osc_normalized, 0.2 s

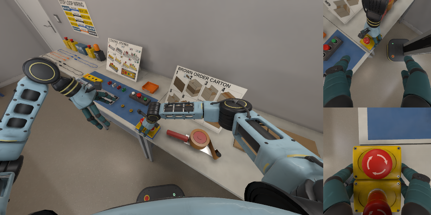R 477 44 885, 19 24 -95, 78 -63 0, 87, tips 19 -51 131, 19 52 132, -19 52 132, -19 -51 132. L 433 194 1123, 0 -43 -90, -100 0 0, 112, tips 19 66 131, 19 -66 131, -19 -66 131, -19 66 131. Base. Head -6 50. Camera 131 -6 1484, 64 -7 -77, -10 -99 0

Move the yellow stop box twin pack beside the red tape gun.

[0.000, 0.000, 0.000, 0.000, 0.000, 0.000, -0.65, 0.000, -0.058, -0.003, 0.000, 0.072, -0.004, 0.000, 0.072, -0.004, 0.000, -0.074, -0.004, 0.000, 0.002, 0.000, 0.000, 0.000, 0.000, -1.00, 0.000, 0.000, 0.000, 0.000, 0.000, 0.000, 0.000, 0.000, 0.000, 0.000, 0.000, 0.000, 0.000, 0.000, 0.000, 0.000, 0.000]
